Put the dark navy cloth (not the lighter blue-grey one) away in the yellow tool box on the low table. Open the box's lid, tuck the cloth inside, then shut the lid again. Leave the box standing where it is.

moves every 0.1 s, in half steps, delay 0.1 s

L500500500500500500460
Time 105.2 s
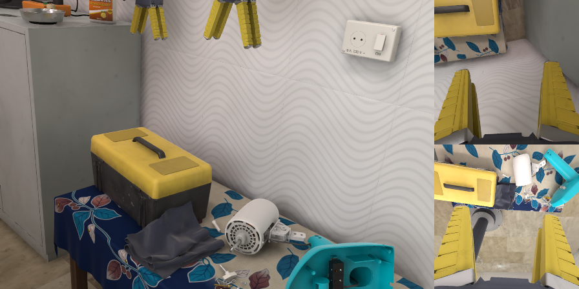C522 R513538515500600500568500427110e504487430 L447553621500600500432500573110e362505608

R498508496 L506504494507502500460
R495520492 L515512486517508499460
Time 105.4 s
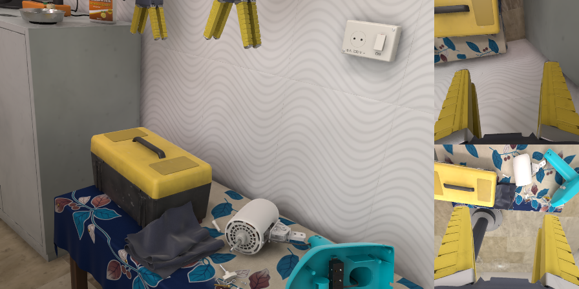C522 R512539515500600500568500427110e504487429 L447553620500600502432499574110e362506607

R490542485502502501500 L531528472536514498500
R484564476 L546542458557522499500
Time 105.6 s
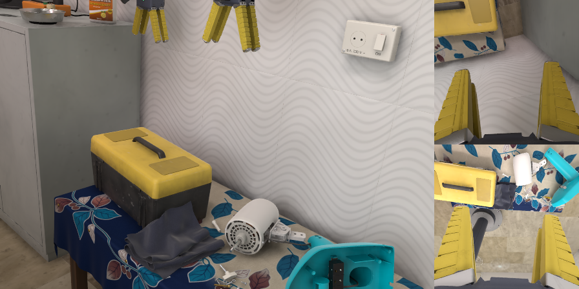C522 R511545513500600501567501426110e503490427 L451558617502598519438486577100e364508605

R478586466502504501500 L560552443574528497460
R475602460502504501500e476570455 L569556434584530496460
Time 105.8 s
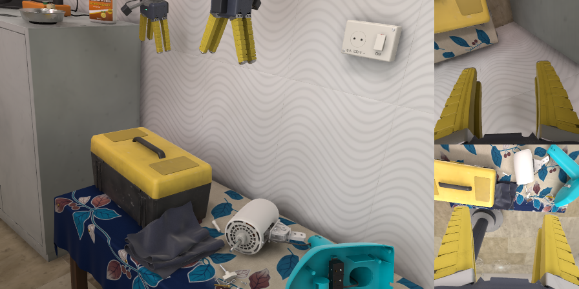C522 R508555509499600501566501425110e501496424 L458563610506589545446465576074e368514600

R475612457503504502500e469576451 L567562426575522496465
R472614458503504502500e466572452 L560572415558506493500
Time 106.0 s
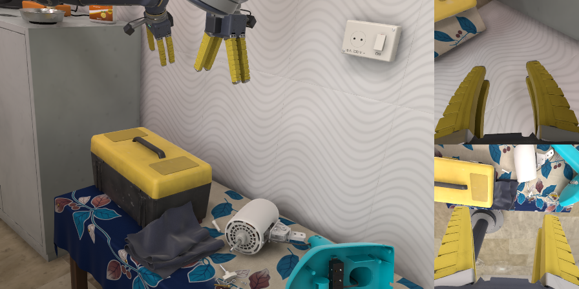C522 R506564505498600502566502425110e498504418 L464569604510578562450450570054e375521592

R472612458502506501500e465566453 L536578417526478488500
R472612458502506501500 L509580422488452481500
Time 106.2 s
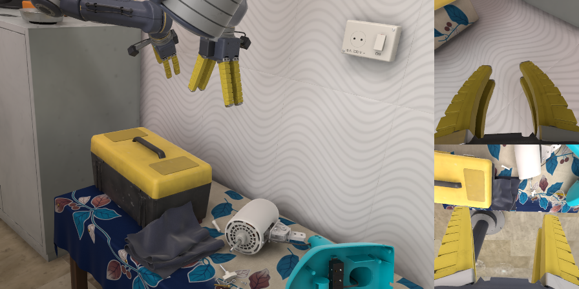C522 R502580499498600502563503423110e494512414 L468579593506571571439447559047e382527581

R472612458503504502500 L488572435458438477500
R472614458504504500500 L476564446443436478500
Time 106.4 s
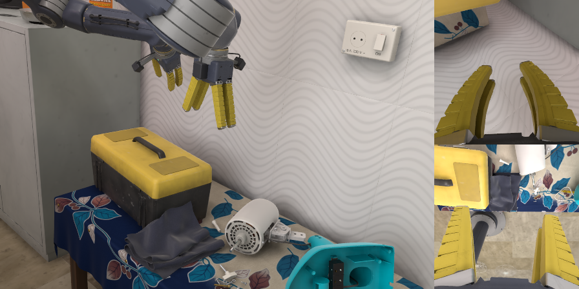C522 R499592495497600503562505422110e490518410 L466587586497583556422463550047e384533572

R473614459504504500500 L472552458438436479500e481528482
R476614462502504501500 L470544464435438480500e468522499
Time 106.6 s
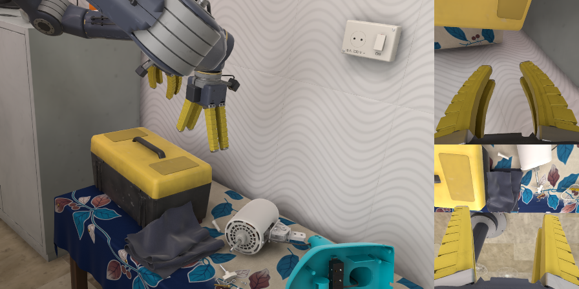C522 R497602492497600504561506421110e485524406 L464591583494591540412476540047e382536569

R478616466502504501500 L470538468433440479500
R480618472504506500500 L469536470432442478500
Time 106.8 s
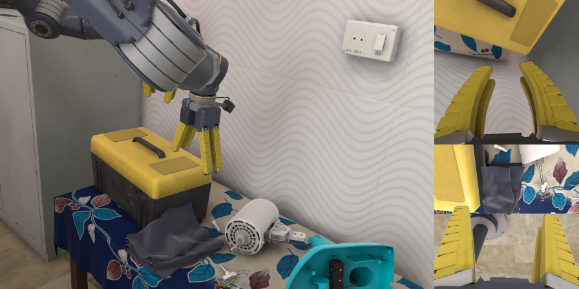C522 R495614488496600505560506420110e481529404 L461595579495599515403491523047e378539570

R485620479504506500500 L468536472433442476500
R491620488502504501500 L468534472434440477500
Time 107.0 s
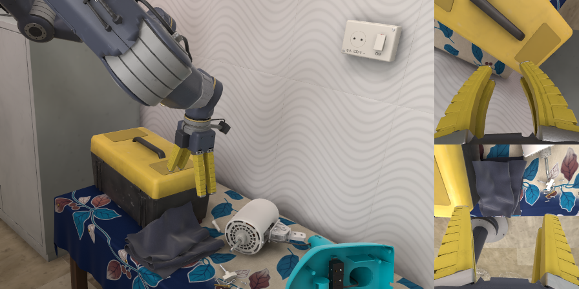C522 R493628485495600506558508419110e476535405 L457599576503599489400503501047e370543570

R494606494503504499500 L471534471433440479500
R498588499 L471534471432442478500
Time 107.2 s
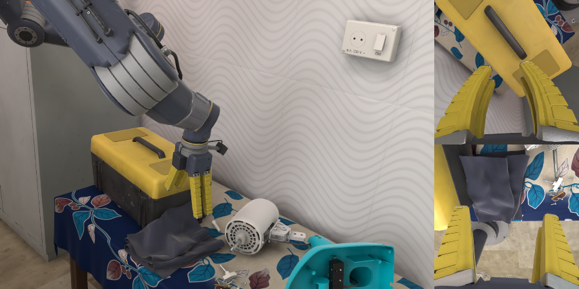C522 R492642484495600507557509418110e471539409 L453604571519591462405508471047e362547569

R500564500 L471532474436444478500
R501536503 L476528478442448480500
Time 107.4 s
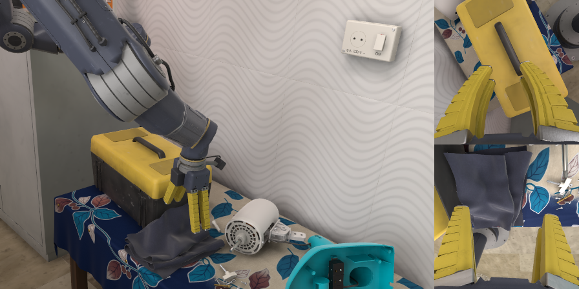C522 R492648484495600507557509418110e468542412 L450607569534578448413505451047e353551566

R502518501 L481522482455458482500
R502506501500500500500 L486514489469472489500
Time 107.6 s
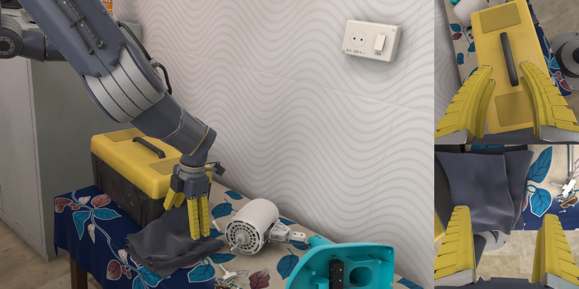C522 R492650484495600507557509418110e467543414 L448609567546567442421501438047e347555562

L494508494485486494500
hold
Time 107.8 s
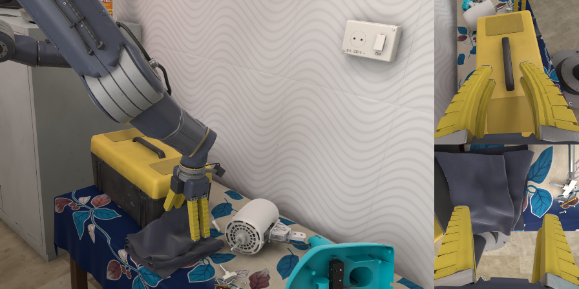C522 R492650484495600507557509418110e467543414 L448610567549564442424500436047e345556560

hold
L499500502
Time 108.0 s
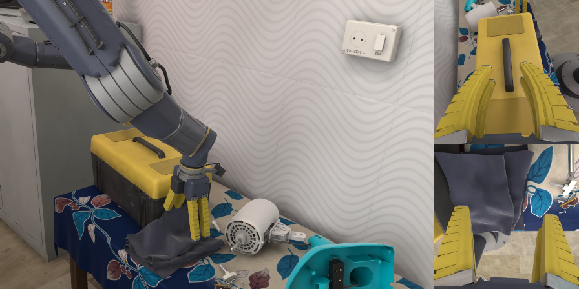C522 R492650484495600507557509418110e467543414 L448610567550564442424500435047e345557559

hold
R499510502 L502510497
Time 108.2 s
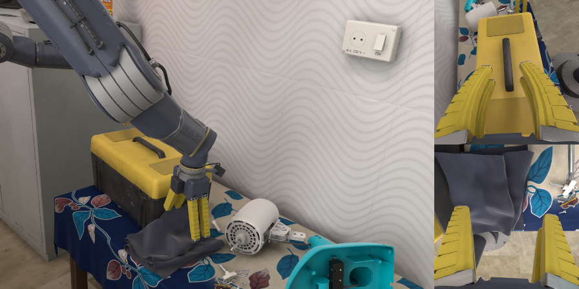C522 R493650484495600507557509418110e467543414 L448610567550564442424500435047e345556559

R498528503 L508528491e518504485
R495546504 L512544488e528504480
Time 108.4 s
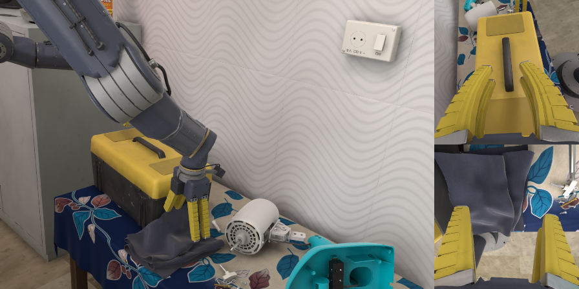C522 R492654485495600507557509418110e466544416 L449614566549564441423500436047e346557558

R496556502 L512552488
R498562503 L508552491
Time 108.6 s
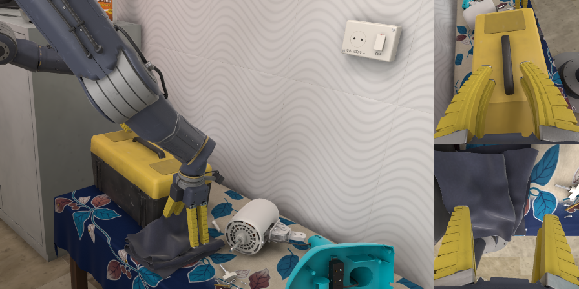C522 R492659485494600507557509418110e464546421 L450618565550564441423500436047e350557556

R497562505 L504546493
R497556505 L501530498
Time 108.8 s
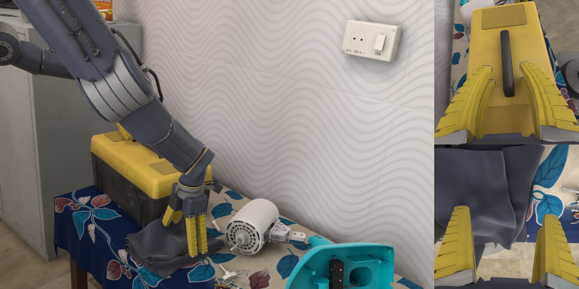C522 R491666485494600507557509418110e460548429 L450623564549564441423500436047e352557555

R500544504 L500512500
R501528503
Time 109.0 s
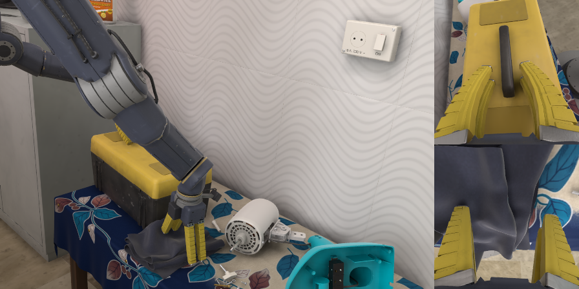C522 R491671486494600507557509418110e457548437 L450625564550564441424500436047e353557555

hold
hold
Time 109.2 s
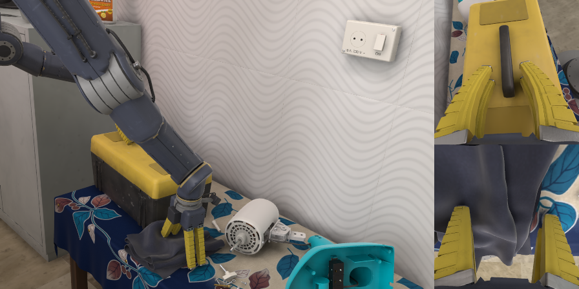C522 R491672486495600507557509418110e456548440 L450625564550564442424500436047e353557555

R500500500501500498460 L500502500500500500460
R500500500500500500460 L500502500500500500490
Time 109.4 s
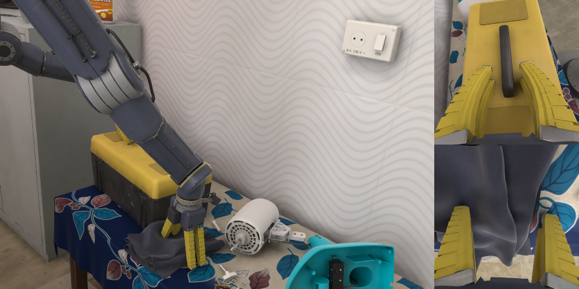C522 R491672486495600508557509418110e456549439 L450625564550564442424500436047e353557555

R500500500500500500460 L500500500500500500490
L500500500500500500490
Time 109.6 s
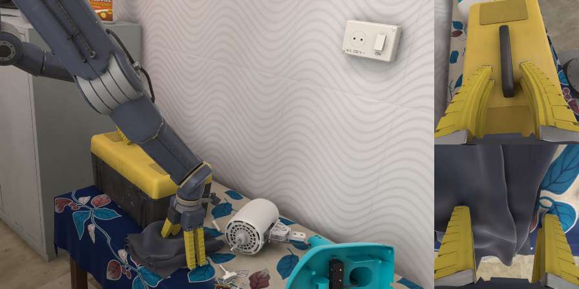C522 R491672486495600508557509418106e456549439 L451625564550564442424500436045e353557555

R501502498498500499460 L500502500500500500490
R501502498498500499460 L500502500500500500465
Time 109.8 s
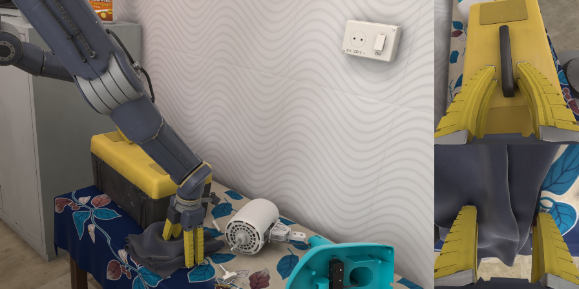C522 R492672485495600507557508418085e456548439 L451625564550564442424500435038e353557555

R498500503502500501490
R494502506502500501490
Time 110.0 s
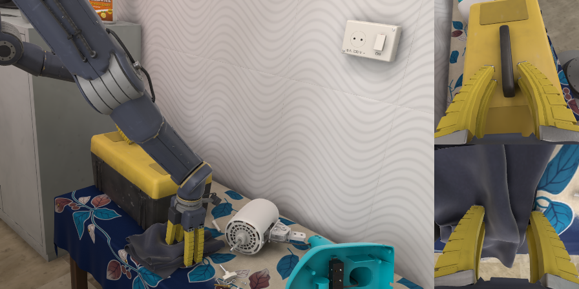C522 R492672486495600507557508418058e456548439 L451625564549564442424500436036e353557555

R496502502500500500490
R499500502502500501490
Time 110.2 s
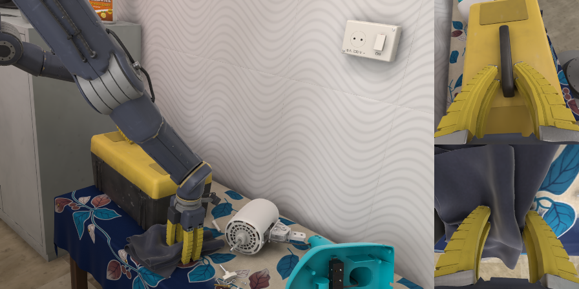C522 R491672486495600507557508418062e456549439 L450625564549564442424500436020e353557555

R500502500502500501490
R501502498500500500490
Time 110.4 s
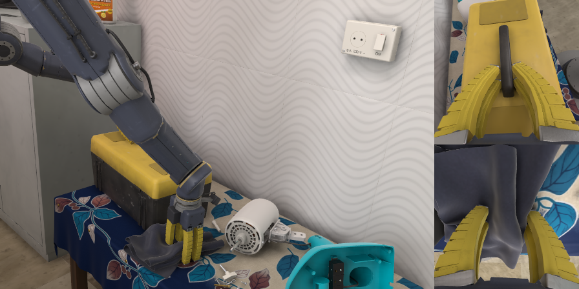C522 R492672486495600507557509418058e456549439 L450625564549564442424500436019e353557555

R496502502500500500490
R501500498500500500490
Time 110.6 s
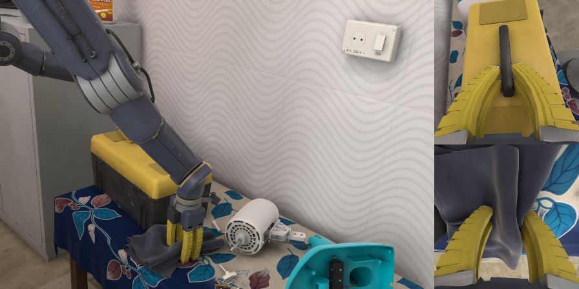C522 R491672486495600507557509418054e456549439 L450624564549564442424500436019e353557555

R501500498500500500490
R500502500500500500490
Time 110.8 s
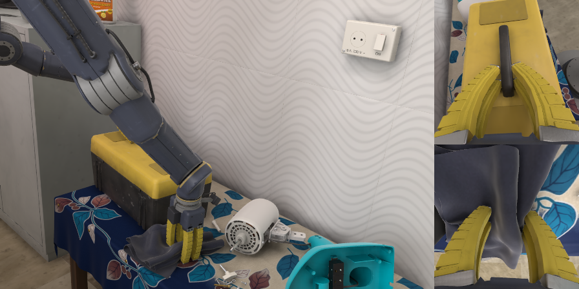C522 R491672486495600507557509418041e456549439 L450624564549564442424500436019e353557555

R500502500500500500490
R501500498500500500490
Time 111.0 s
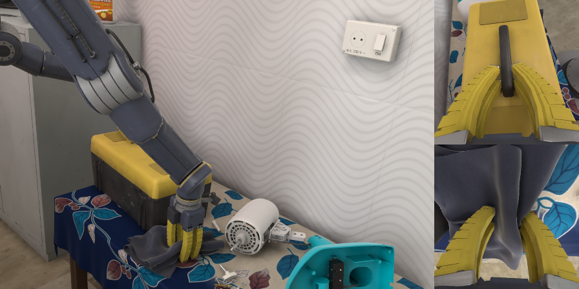C522 R491672486495600508557509418039e456549439 L450624564549564442424500436019e353557555

R501502498498500499490
R501502498498500499490
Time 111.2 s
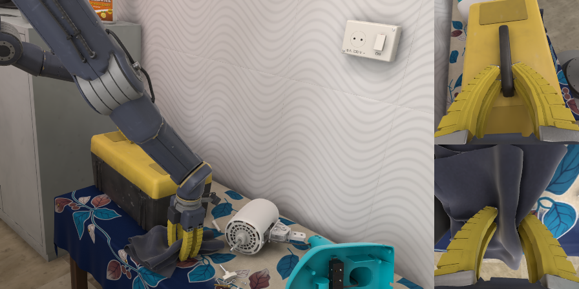C522 R491672486495600507557509418031e456549439 L450624564549564442424500436019e353557555

R500502500500500500490
R499502497500500500490
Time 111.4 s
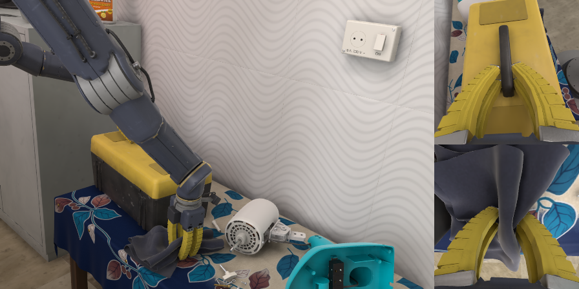C522 R491672486495600508557509418021e456549439 L450624564549564442424500436019e353557555

R498502499500500500490
R501502498500500500491
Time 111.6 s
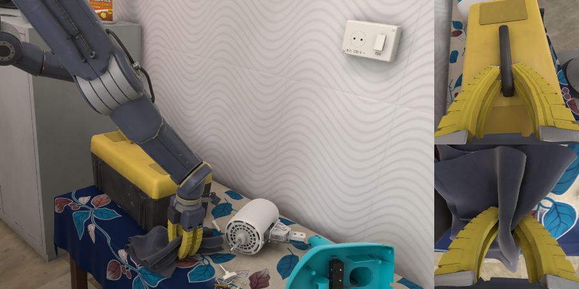C522 R491672486495600508557509418016e456549439 L450624564549564442424500436019e353557555

R500502500500500500492
R500502500498500499494
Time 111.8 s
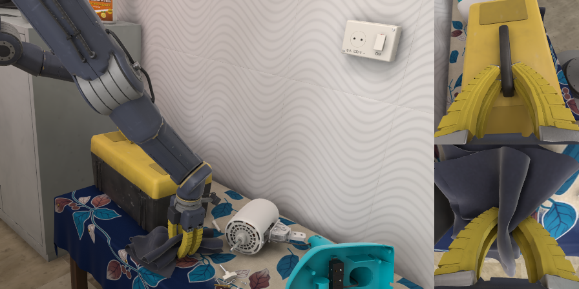C522 R491672486495600508557509418010e456549439 L450624564549564442424500436019e353557555

R501502498498500499495
R501502498500500500495
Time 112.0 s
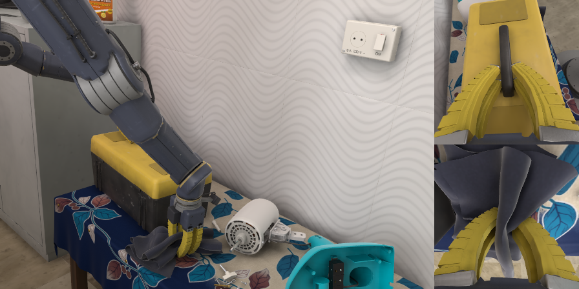C522 R491672486495600507557509418008e456549439 L450624564549564442424500436019e353557555

hold
hold
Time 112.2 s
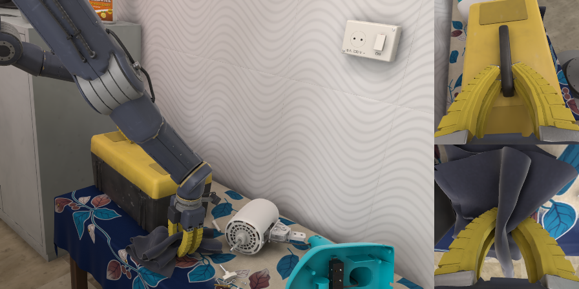C522 R491672486495600508557509418007e456549439 L450624564549564442424500436019e353557555

hold
hold
R501490498 L499500497502500497500
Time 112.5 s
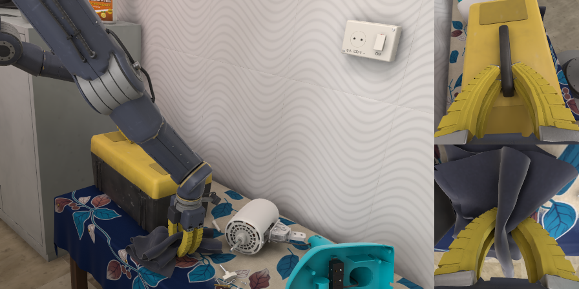C522 R491672486495600508557509418007e456549439 L450624564549564442424500436019e353557555

R501474498 L496496495504500493500
R499450497 L492488493509502489500
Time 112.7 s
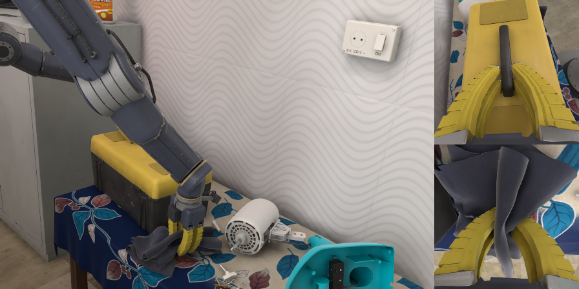C522 R491668486495600507557509418006e458548433 L450624564552564443424504435018e351558554

R498428499e541482415 L488482488514502485500
R500404500e550470413 L484476484519500476500
